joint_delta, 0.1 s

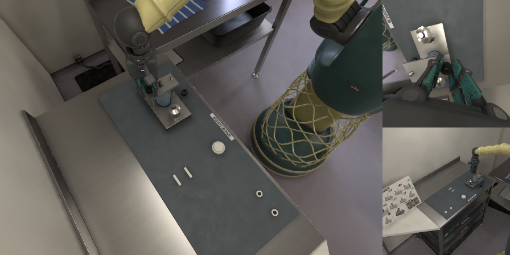R joints 150 14 -20 86 -2 -61 111, 753 -535 157, 1 0 -100, 72 -70 0, 23. Torso joints 525. Camera 995 -165 755, -34 -26 -90, -64 76 2

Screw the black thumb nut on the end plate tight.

R481452448500578495693477
